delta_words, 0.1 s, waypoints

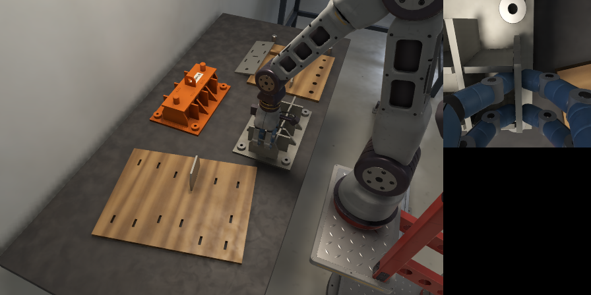R 132 761 688, 0 100 -1, -40 -1 -91, 0, tips 18 -7 146, 18 9 146, -18 9 146, -18 -6 146. Base. Camera 840, 0 75 66, 100 0 0

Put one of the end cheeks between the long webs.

R down 6 tipaway 1t500511495i500483492m500483492r500517492 B500500500
